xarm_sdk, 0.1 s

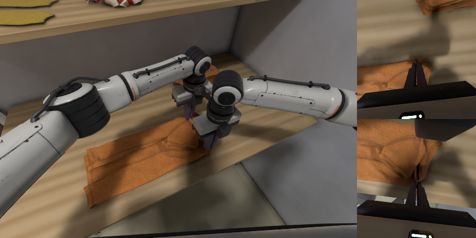R 398 -123 815, 0 0 -100, 38 -93 0, 5. L 541 -65 810, 8 3 -100, 38 -92 0, 3. Base. Head -3 52. Camera 145 -4 1293, 62 -3 -78, -5 -100 0
right.set_servo_cartesian([398.5, -123.0, 815.2, -180.0, 0.0, 22.0])
right.set_gripper_position(32)
left.set_servo_cartesian([540.9, -64.9, 810.1, -180.0, -4.9, 22.3])
left.set_gripper_position(23)
base.move(0.0, 0.0, 0.0)
head.move(-3.0, 51.6)

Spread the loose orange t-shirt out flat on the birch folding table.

right.set_servo_cartesian([396.1, -117.5, 830.3, -180.0, 0.0, 22.6])
right.set_gripper_position(0)
left.set_servo_cartesian([538.9, -58.8, 825.3, -179.8, -4.9, 22.4])
left.set_gripper_position(0)
base.move(0.0, 0.1, 0.0)
